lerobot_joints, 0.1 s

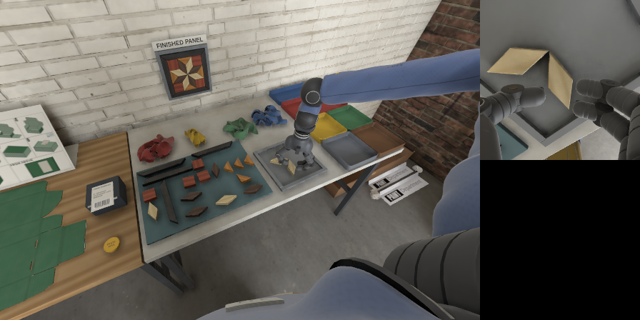R joints 102 64 -122 116 -68 -5 -95, 619 -442 840, 0 1 -100, -58 -81 -1, 34, tips 0 -29 159, 15 28 160, -15 27 160. Torso joints 723. Camera 131 -33 1537, 63 -21 -74, -31 -95 0
{"j1.pos": 101.6, "j2.pos": 64.0, "j3.pos": -122.3, "j4.pos": 115.6, "j5.pos": -67.8, "j6.pos": -5.0, "j7.pos": -95.2, "grip.pos": 22, "thumb_x.pos": 0.0, "thumb_y.pos": -29.1, "thumb_z.pos": 158.9, "index_x.pos": 15.2, "index_y.pos": 27.9, "index_z.pos": 159.8, "middle_x.pos": -15.2, "middle_y.pos": 27.4, "middle_z.pos": 159.8, "t1.pos": 723.0}

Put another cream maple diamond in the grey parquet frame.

{"j1.pos": 103.5, "j2.pos": 63.3, "j3.pos": -121.6, "j4.pos": 117.4, "j5.pos": -70.1, "j6.pos": -3.9, "j7.pos": -92.0, "grip.pos": 23, "thumb_x.pos": 0.0, "thumb_y.pos": -29.8, "thumb_z.pos": 159.1, "index_x.pos": 15.2, "index_y.pos": 28.0, "index_z.pos": 159.7, "middle_x.pos": -15.2, "middle_y.pos": 27.5, "middle_z.pos": 159.7, "t1.pos": 726.4}
